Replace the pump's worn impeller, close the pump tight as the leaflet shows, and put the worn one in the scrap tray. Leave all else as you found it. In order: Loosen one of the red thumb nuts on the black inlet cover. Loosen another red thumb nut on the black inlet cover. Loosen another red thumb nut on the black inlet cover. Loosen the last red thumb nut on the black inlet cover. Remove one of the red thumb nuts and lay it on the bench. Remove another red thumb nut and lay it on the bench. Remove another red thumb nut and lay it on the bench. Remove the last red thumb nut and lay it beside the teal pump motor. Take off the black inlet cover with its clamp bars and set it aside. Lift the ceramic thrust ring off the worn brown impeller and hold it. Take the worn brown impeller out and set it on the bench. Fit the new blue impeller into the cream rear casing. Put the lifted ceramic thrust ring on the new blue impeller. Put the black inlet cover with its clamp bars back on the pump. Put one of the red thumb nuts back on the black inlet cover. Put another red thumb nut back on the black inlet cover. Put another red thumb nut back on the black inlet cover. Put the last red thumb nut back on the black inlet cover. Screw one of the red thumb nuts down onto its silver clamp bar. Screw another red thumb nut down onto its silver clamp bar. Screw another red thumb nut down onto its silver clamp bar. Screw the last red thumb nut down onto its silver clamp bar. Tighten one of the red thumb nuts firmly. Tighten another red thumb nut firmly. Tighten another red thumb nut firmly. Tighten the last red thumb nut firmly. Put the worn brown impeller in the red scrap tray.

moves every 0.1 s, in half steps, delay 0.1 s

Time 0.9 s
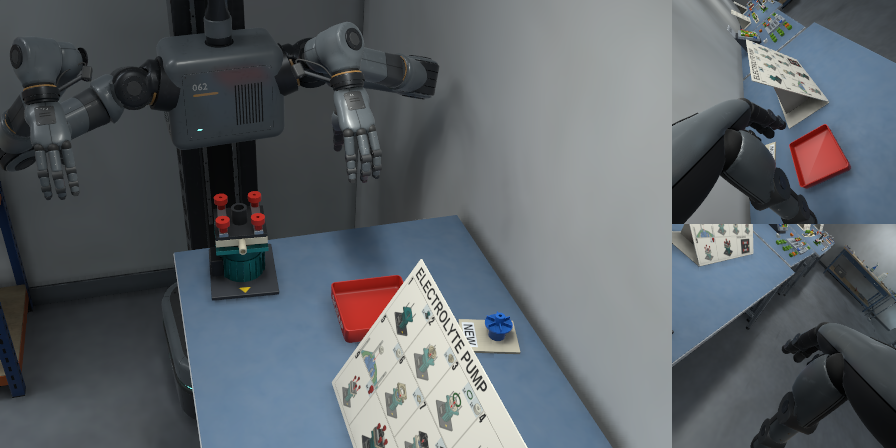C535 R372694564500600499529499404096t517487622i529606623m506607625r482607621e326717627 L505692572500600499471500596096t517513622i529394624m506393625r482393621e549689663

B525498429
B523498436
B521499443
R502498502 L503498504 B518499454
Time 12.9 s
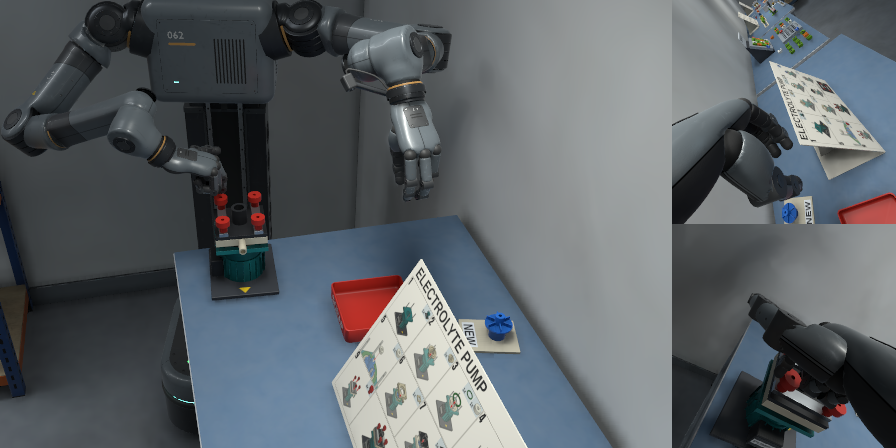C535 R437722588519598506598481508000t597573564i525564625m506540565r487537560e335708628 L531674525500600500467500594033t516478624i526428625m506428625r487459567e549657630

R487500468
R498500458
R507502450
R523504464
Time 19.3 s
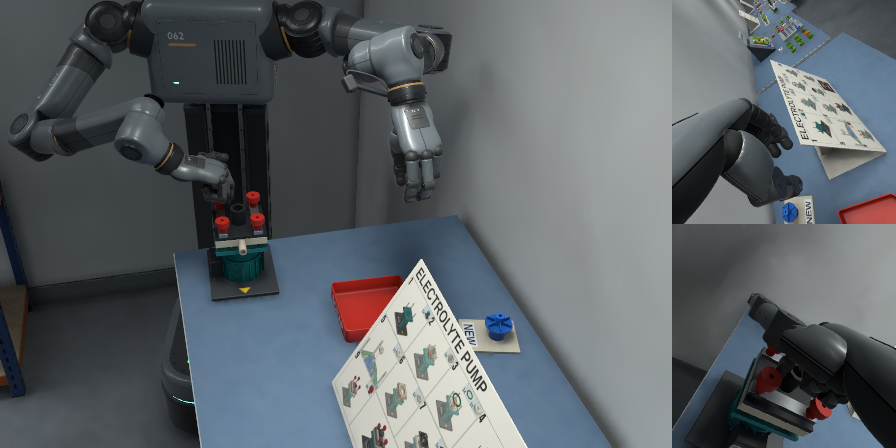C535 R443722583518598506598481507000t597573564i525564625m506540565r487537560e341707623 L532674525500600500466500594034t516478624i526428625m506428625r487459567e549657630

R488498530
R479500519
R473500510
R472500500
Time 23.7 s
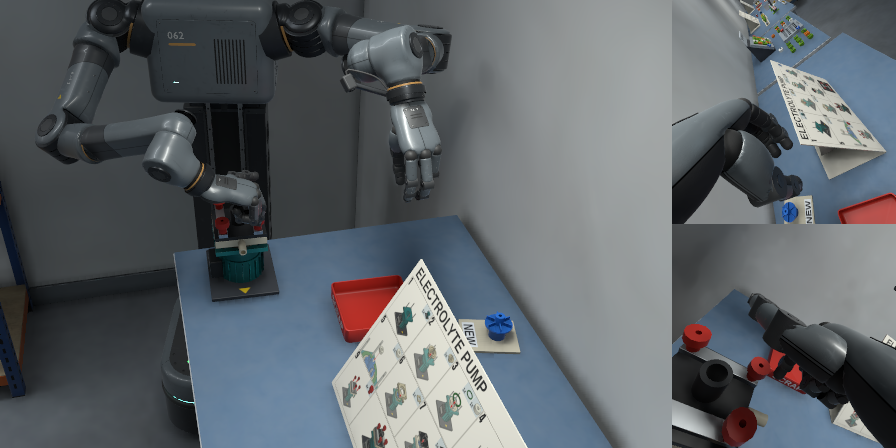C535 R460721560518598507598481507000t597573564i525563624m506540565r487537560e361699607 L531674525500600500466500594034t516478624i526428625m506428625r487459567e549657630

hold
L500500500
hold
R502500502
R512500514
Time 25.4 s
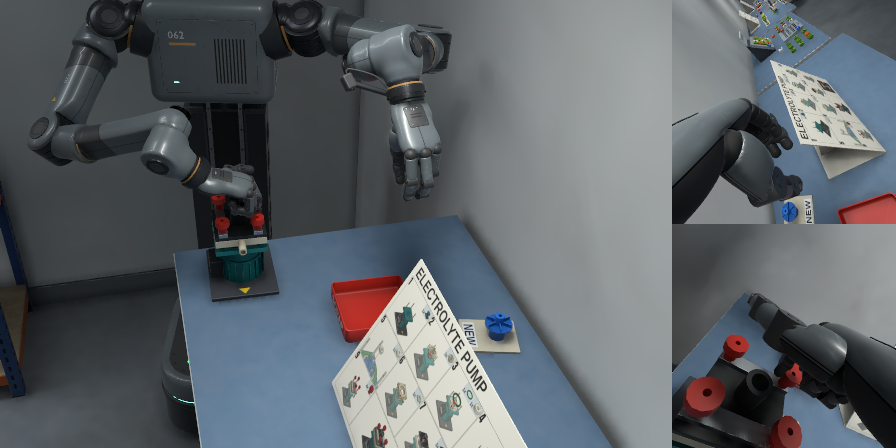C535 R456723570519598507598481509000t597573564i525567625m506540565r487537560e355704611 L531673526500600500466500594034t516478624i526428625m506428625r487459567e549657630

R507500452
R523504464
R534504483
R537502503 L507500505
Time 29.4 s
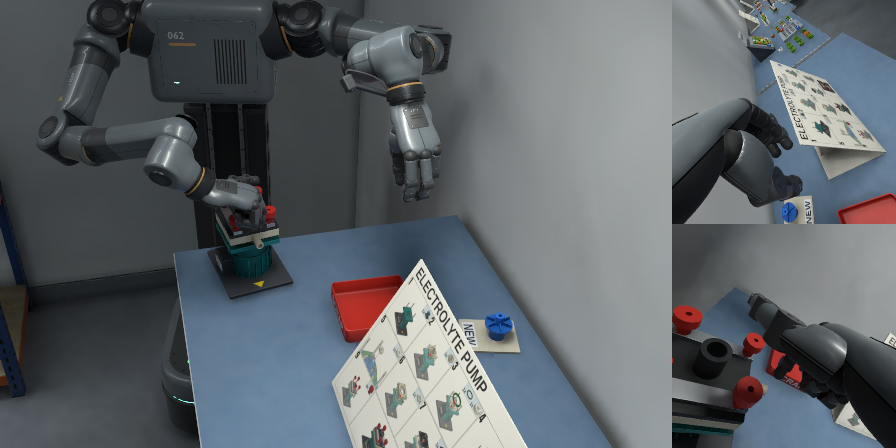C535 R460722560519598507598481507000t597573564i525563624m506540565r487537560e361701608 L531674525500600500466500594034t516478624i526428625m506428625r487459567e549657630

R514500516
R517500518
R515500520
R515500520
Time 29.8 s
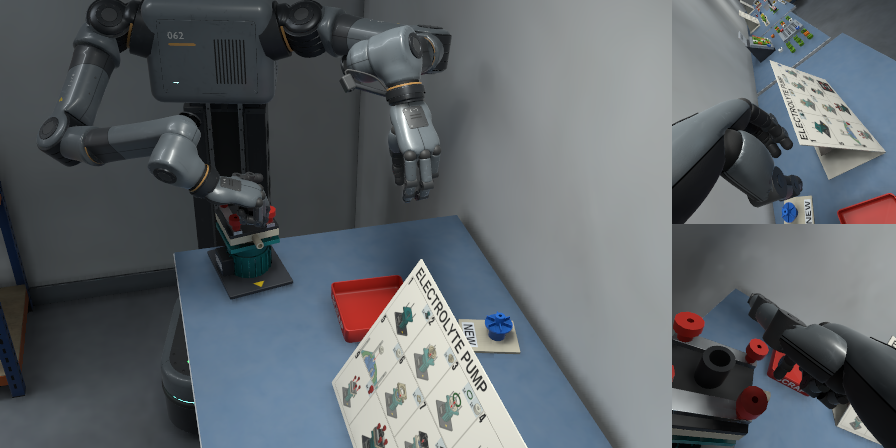C535 R462722563519598506598481507000t597573564i525563624m506540565r487537560e362701608 L531674525500600500466500594034t516478624i526428625m506428625r487459567e549657629

R515500518
hold
R503502504
hold
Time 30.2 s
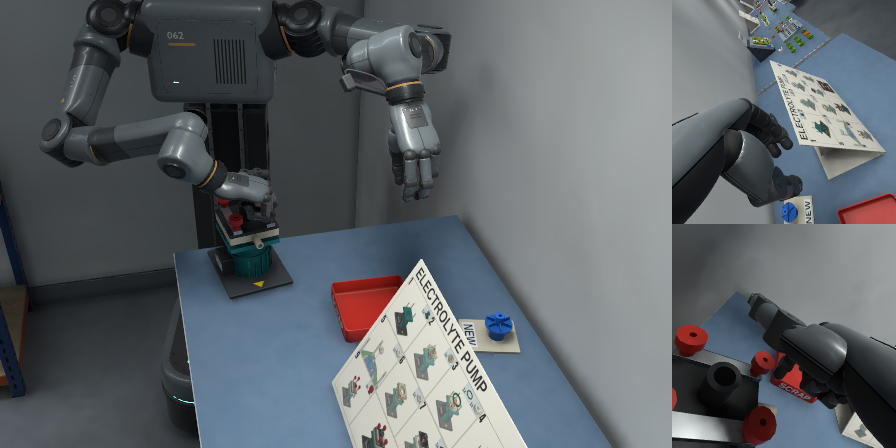C535 R465722566519598506598481507000t597573564i525563624m506540565r487537560e363702608 L531674525500600500466500594034t516478624i526428625m506428625r487459567e549657630

hold
R510500513
R520500527
R519500532
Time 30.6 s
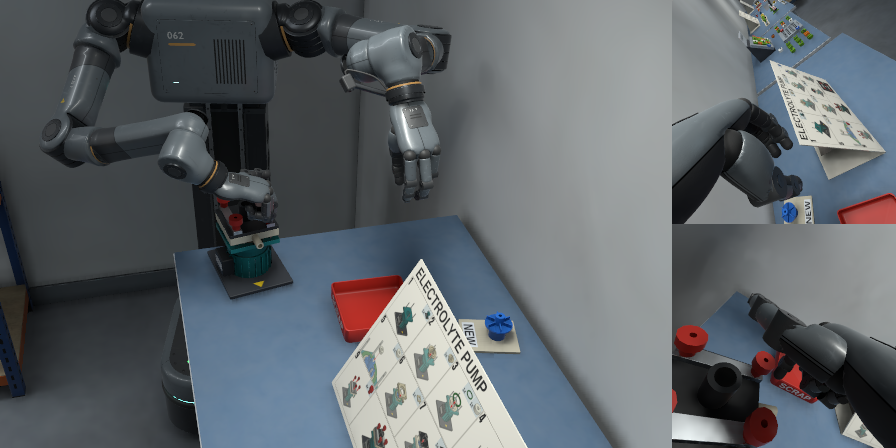C535 R466723567519598506598481507000t597573564i525563624m506540565r487537560e363703608 L531674525500600500466500594034t516478624i526428625m506428625r487459567e549657630

R513498536
R500498538
R487498534
R475500524
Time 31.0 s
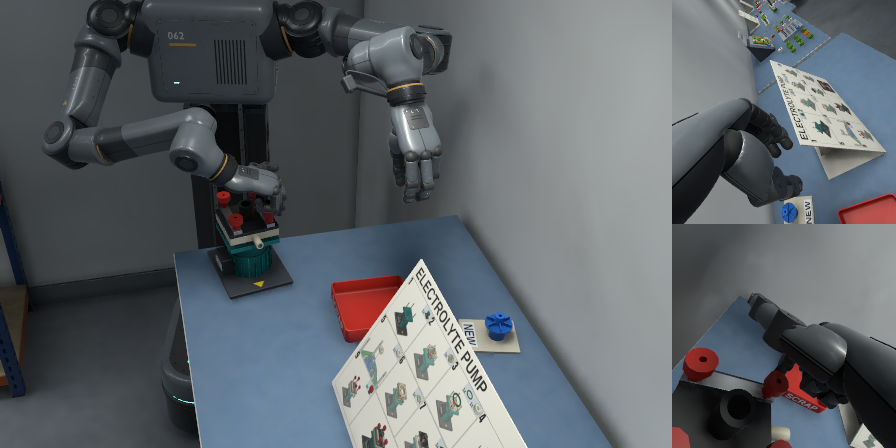C535 R469723574519598506598481507000t597573564i525565625m506540565r487537560e362704610 L531674525500600500466500594034t516478624i526428625m506428625r487459567e549657630

R471500512
R469500496
R472500486
R478500475
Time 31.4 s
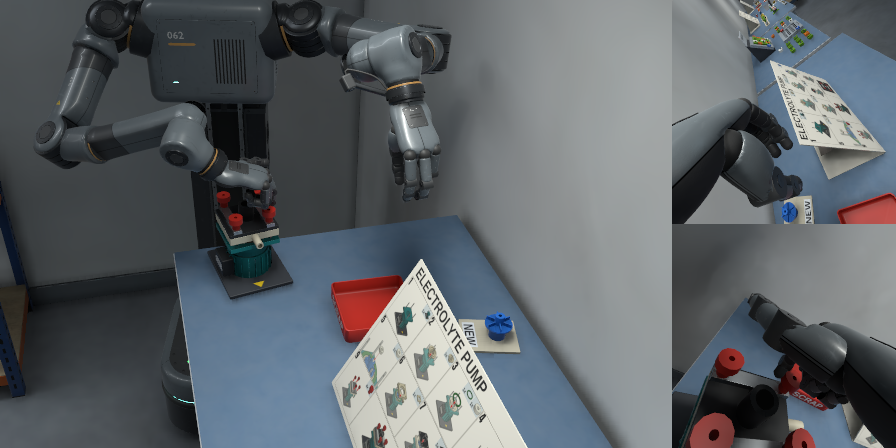C535 R463723577519598506598481508000t597573564i525566625m506540565r487537560e357706612 L531674525500600500466500594034t516478624i526428625m506428625r487459567e549657630

R487500466
R500500458
R514502459
R526504472
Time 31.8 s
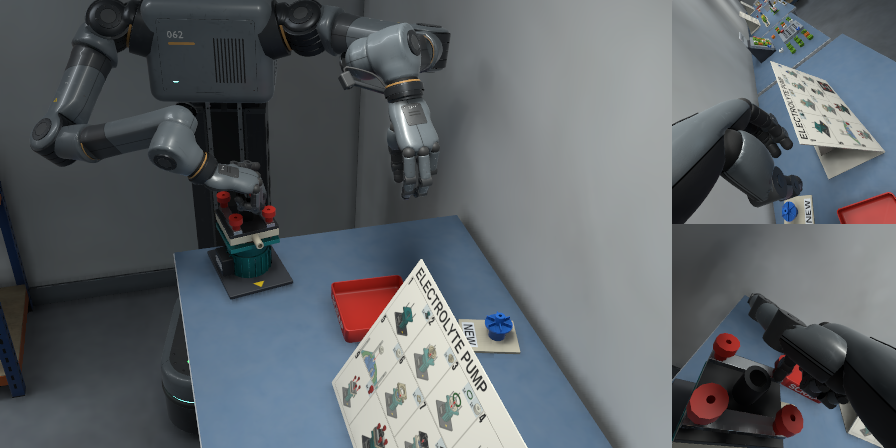C535 R460722572519598506598481508000t597573564i525559623m506540565r487537560e357704611 L530673525500600500466500594034t516478624i526428625m506428625r487459567e549657630

R534502487 L506502501
R537500505 L505498505
R533500517
R524498527
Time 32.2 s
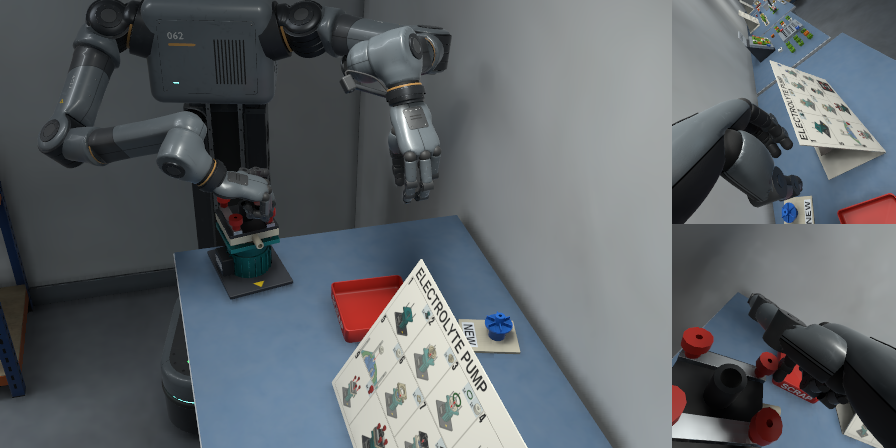C535 R466723568519598507598481507000t597573564i525559623m506540565r487537560e362703609 L531674525500600500466500594034t516478624i526428625m506428625r487459567e549657630

R513498532
R501500536
R487498534 L496496503
R475498524
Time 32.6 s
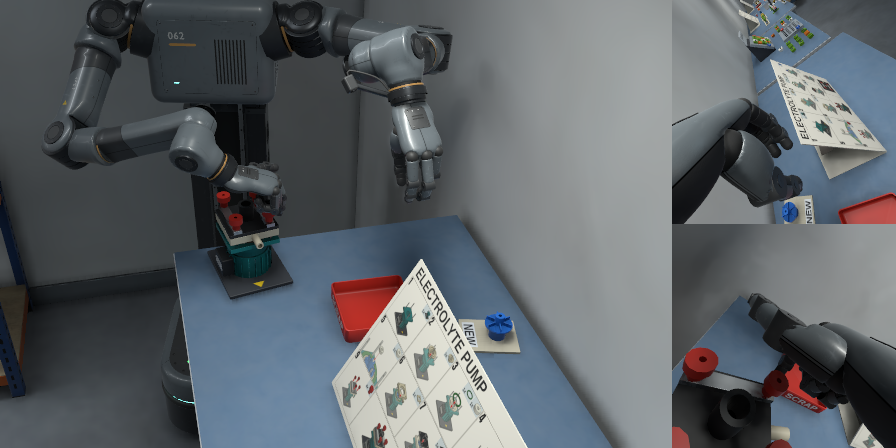C535 R469723574519598506598481507000t597573564i525565625m506540565r487537560e363704610 L532674525500600500466500594034t516478624i526428625m506428625r487459567e549657630

R471500512 L496500499
R469500498
R472500486
R480500475
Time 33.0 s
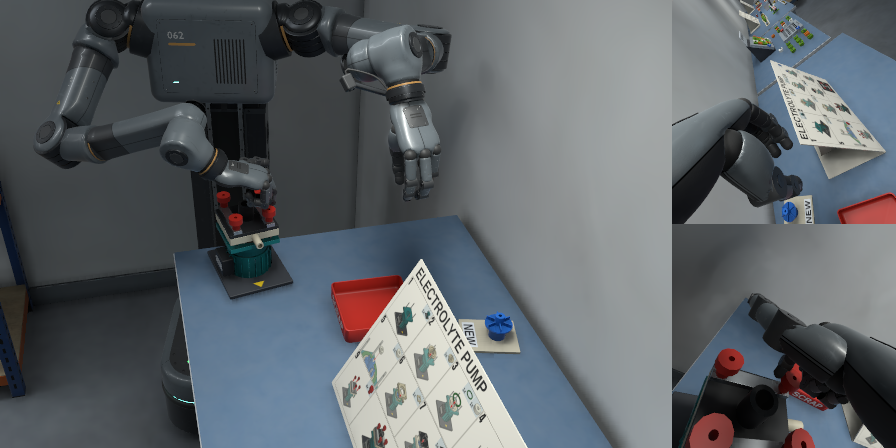C535 R463722577519598506598481508000t597573564i525565625m506540565r487537560e357706612 L531674525500600500466500594034t516478624i526428625m506428625r487459567e549657630

R487500468
R498500458
R514502458
R527504466
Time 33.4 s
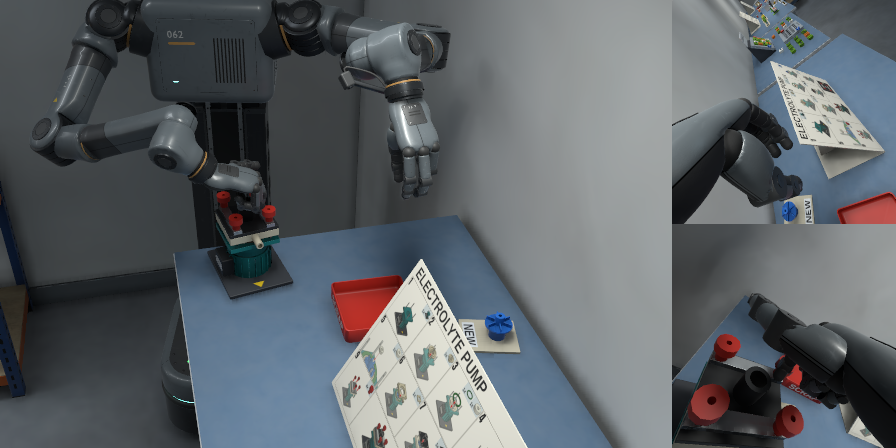C535 R460722571519598506598481508000t597573564i525559623m506540565r487537560e358704611 L530673525500600500466500594034t516478624i526428625m506428625r487459567e549657629

R535504477 L506502501
R525500490 L505498505
R508498499
R498500500
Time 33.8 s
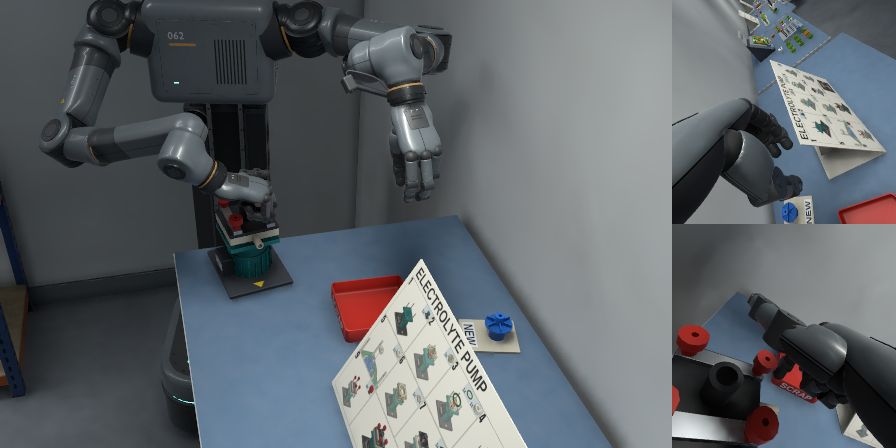C535 R465723566519598507598481508000t597573564i525563624m506540565r487537560e362702608 L532674525500600500466500594034t516478624i526428625m506428625r487459567e549657630

R496500499 L495500497
hold
R502500502 L500500500
R512500512
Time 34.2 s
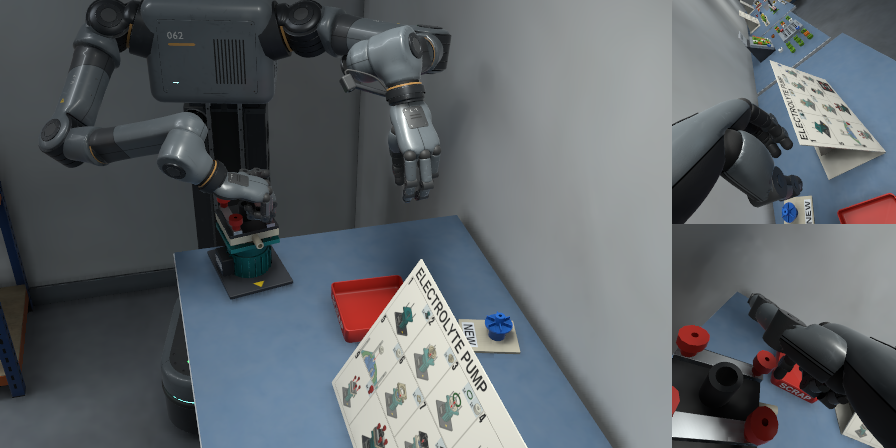C535 R465723566519598506598481507000t597573564i525563624m506540565r487537560e362702608 L531674525500600500466500594034t516478624i526428625m506428625r487459567e549658630

R520498523
R517498530
R511498533
R499498536
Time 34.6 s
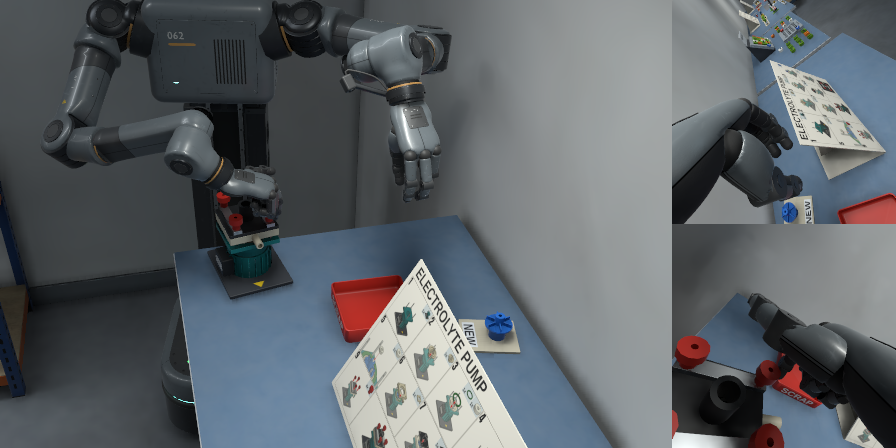C535 R468723570519598506598481507000t597573564i525564625m506540565r487537560e363703609 L531674524500600500466500594034t516478624i526428625m506428625r487459567e549657630

R487498534
R475498526
R470500513
R469500498
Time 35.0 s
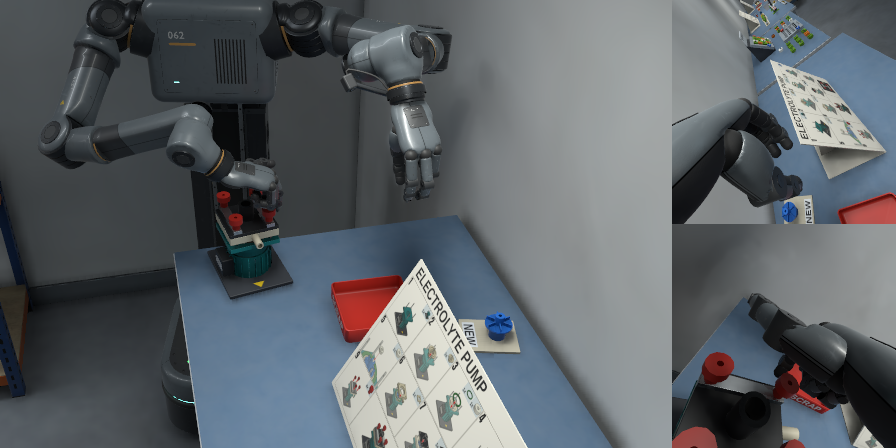C535 R467722577519598506598481507000t597573564i525565625m506540565r487537560e360705611 L531674525500600500466500594034t516478624i526428625m506428625r487459567e549657630

R472500486
R478498475
R487500466
R500500458
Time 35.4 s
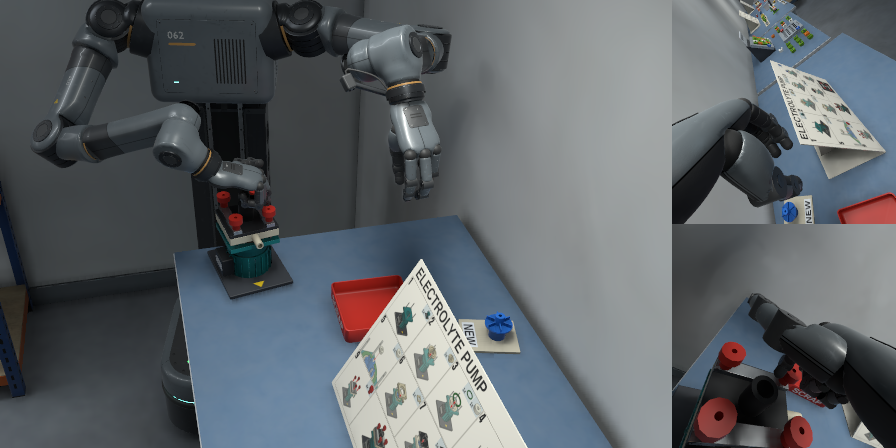C535 R461722576519598507598481508000t597573564i525564625m506540565r487537560e356705612 L531673525500600500466500594034t516478624i526428625m506428625r487459567e549658630

R513502462
R526502472
R534500487 L506502501
R537500505
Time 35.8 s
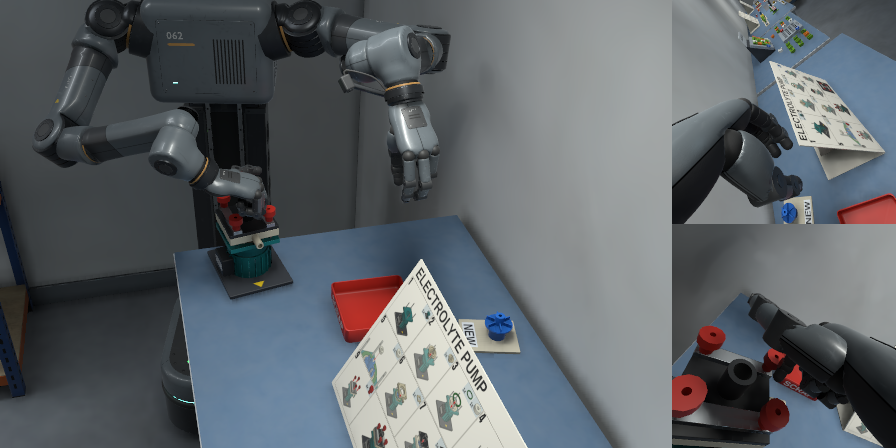C535 R462722568519598507598481507000t597573564i525559624m506540565r487537560e359703610 L531674524500600500466500594034t516478624i526428625m506428625r487459567e549658629

R531498518 L501496504
R522498527
R515498534
R504500544
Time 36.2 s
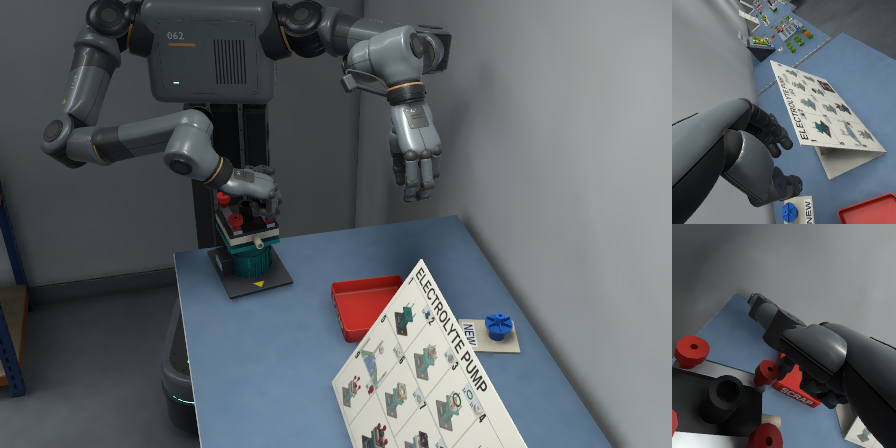C535 R468722569519598506598481507000t597573564i525563625m506540565r487537560e363703609 L531674524500600500466500594034t516478624i526428625m506428625r487459567e549657630

R492498544 L497496505
R476498532
R466500515
R461500498
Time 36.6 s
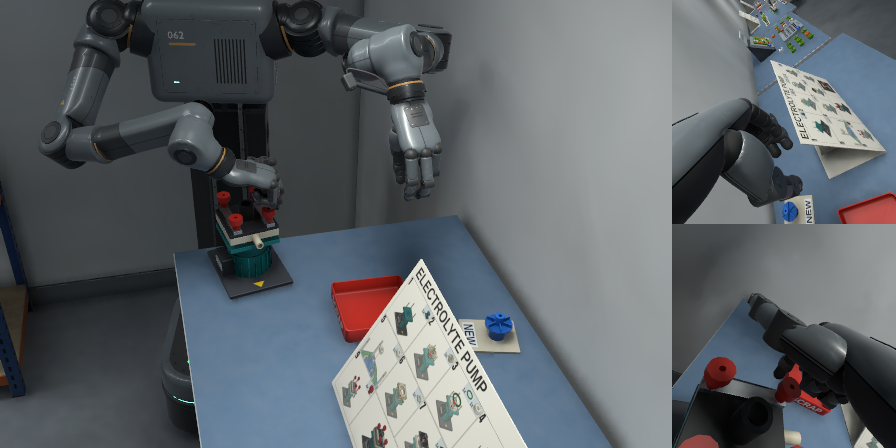C535 R467722578519598506598481507000t597573564i525563625m506540565r487537560e360706611 L531673525500600500466500594034t516478624i526428625m506428625r487459567e549657630

R465500485 L500502498
R474500472
R485500464
R500500460
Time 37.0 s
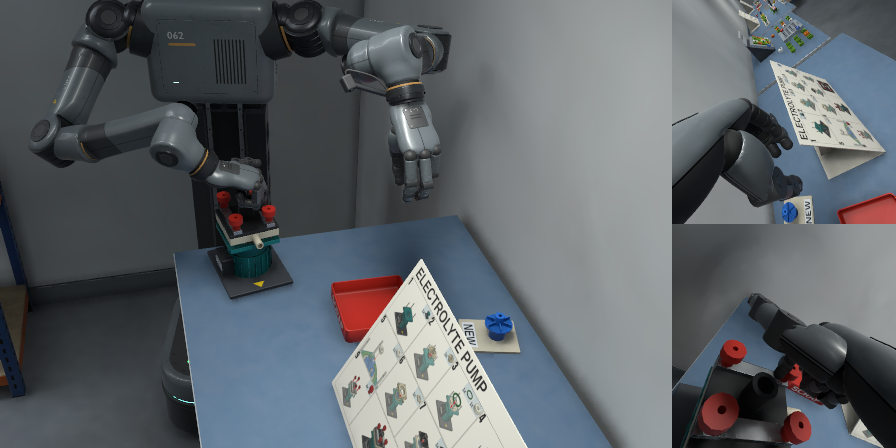C535 R459722574519598506598481507000t597573564i525563624m506540565r487537560e355705612 L531674525500600500466500594034t516478624i526428625m506428625r487459567e549658630

R517500461
R530502471
R534504485
R523502495
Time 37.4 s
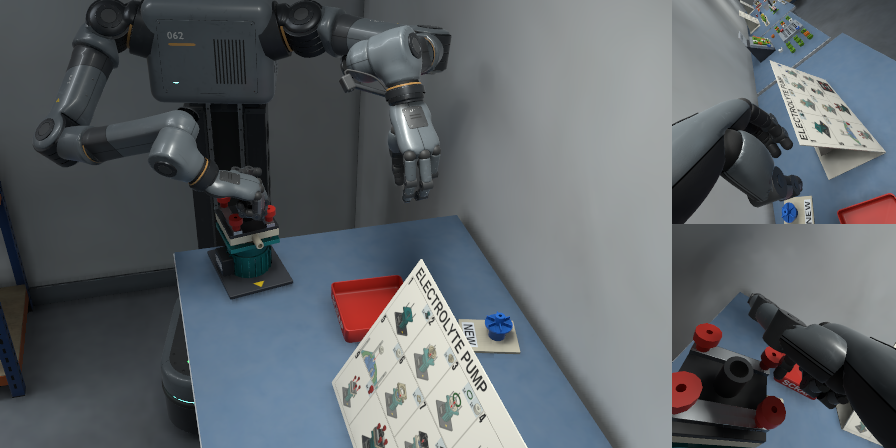C535 R462722567519598507598481507000t597573564i525563624m506540565r487537560e360703609 L531674525500600500466500594034t516478624i526428625m506428625r487459567e549658629

hold
hold
hold
R498482500
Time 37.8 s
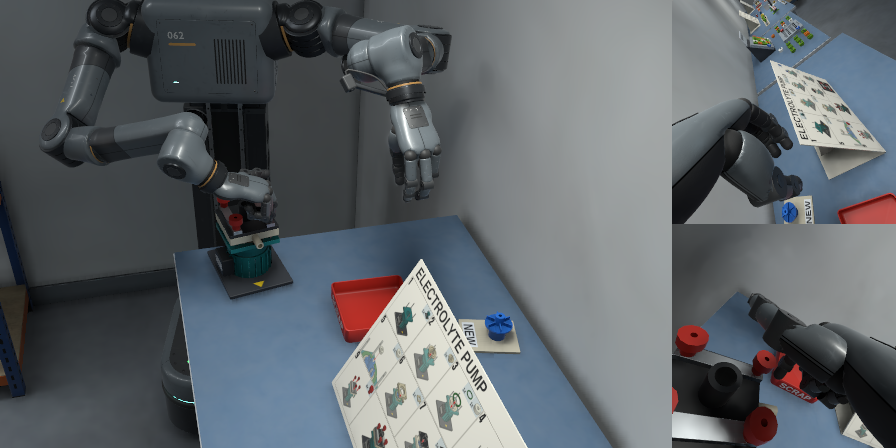C535 R465723566519598506598481507000t597573564i525563624m506540565r487537560e362702608 L531674525500600500466500594034t516478624i526428625m506428625r487459567e549658630

R497462505
R488456528
R478462554
R468482571
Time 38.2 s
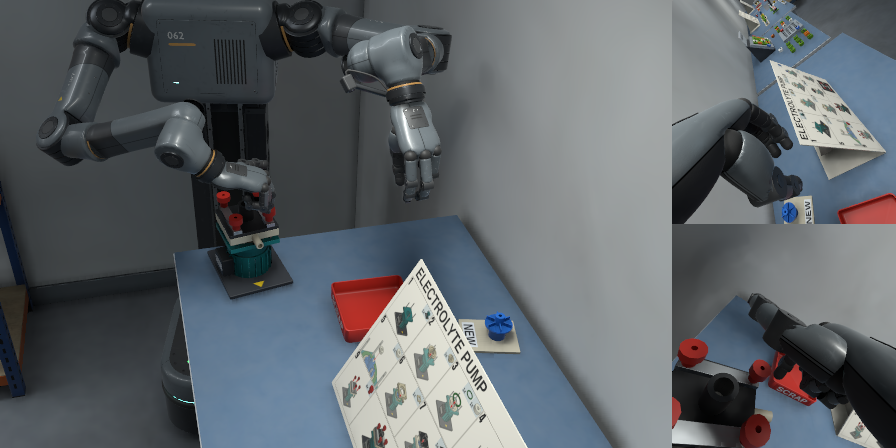C535 R464716569519598506598481507000t597573564i525563624m506540565r487537560e361701608 L531674525500600500466500594034t516478624i526428625m506428625r487459567e549658630

R465504576
R474524558
R487538532
R496540513
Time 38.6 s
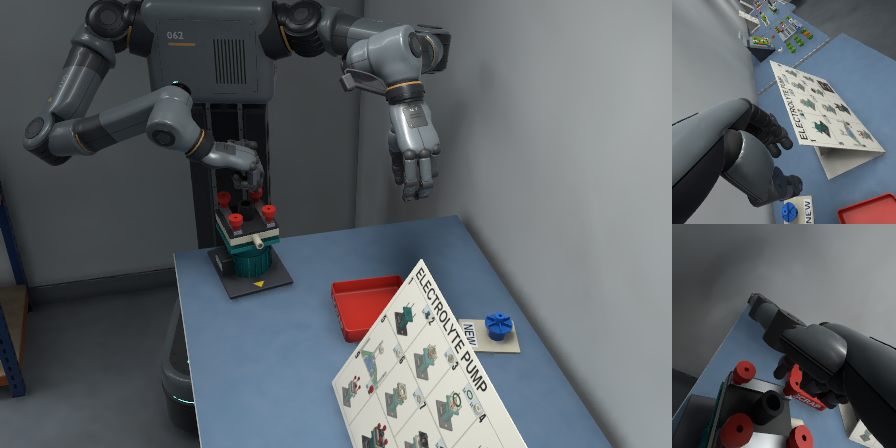C535 R457716583519598506598481507000t597573564i525563624m506540565r487537560e351705615 L531673525500600500466500594034t516478624i526428625m506428625r487459567e549658629

R501530504
R500516500
hold
hold
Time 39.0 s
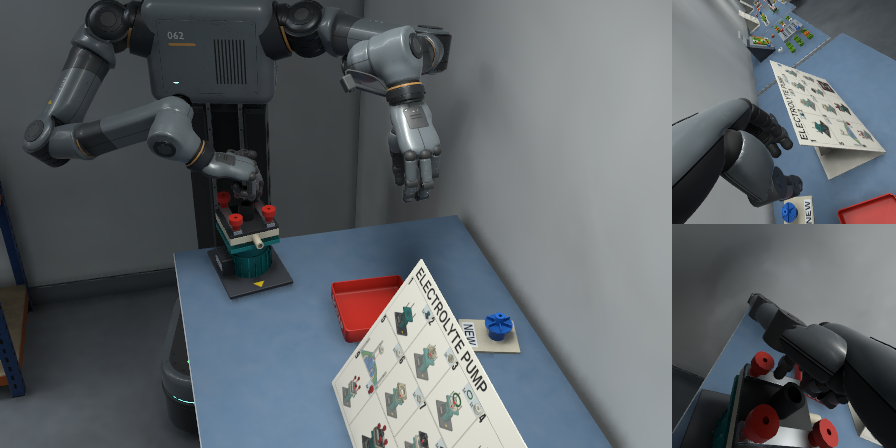C535 R457723585519598506598481507000t597573564i525563624m506540565r487537560e350708617 L531674525500600500466500594034t516478624i526428625m506428625r487459567e549658629

hold
R512502512
R522502527
R521500533
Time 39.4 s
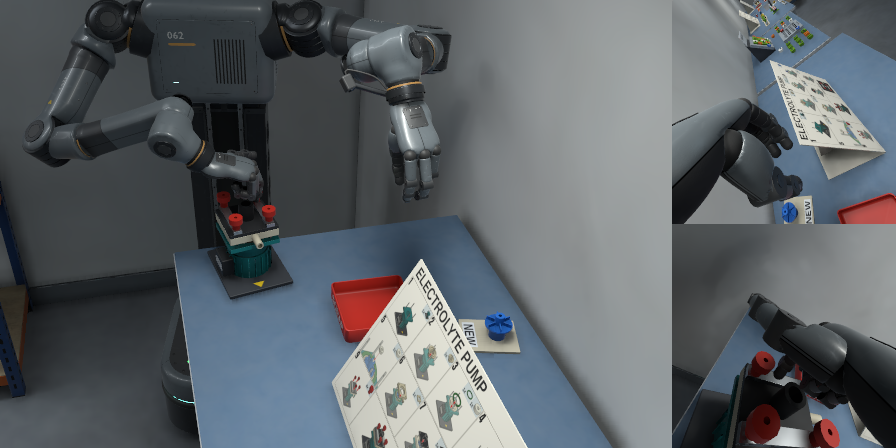C535 R458723586519598506598481507000t597573564i525563624m506540565r487537560e350708617 L531674525500600500466500594034t516478624i526428625m506428625r487459567e549658629

R513500536
R500500538
R487498534
R475498524
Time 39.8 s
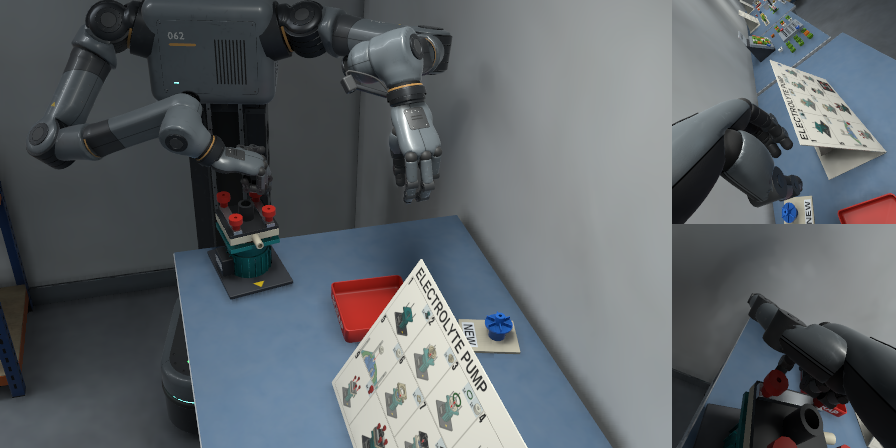C535 R461723592519598506598481507000t597573564i525565625m506540565r487537560e351710619 L531674525500600500466500594034t516478624i526428625m506428625r487459567e549658629

R470500513
R469502498
R472500486
R478500475
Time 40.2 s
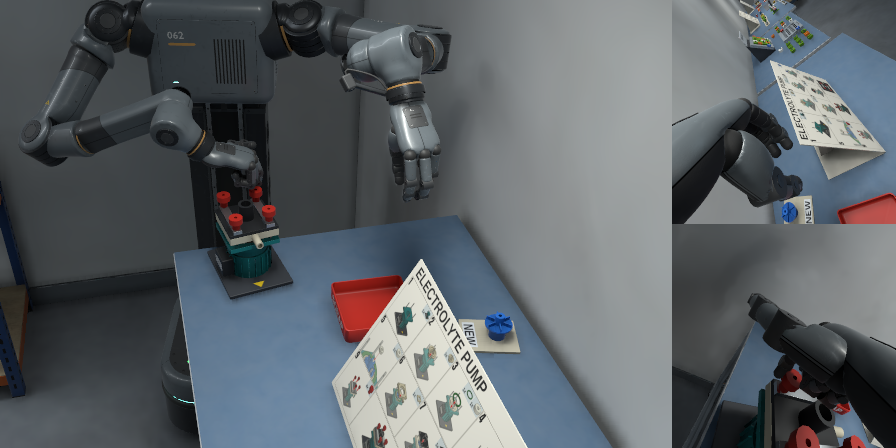C535 R455723596519598506598481508000t597573564i525565625m506540565r487537560e345710622 L531674525500600500466500594034t516478624i526428625m506428625r487459567e549658630

R487500466
R500500458
R515502461
R526502472
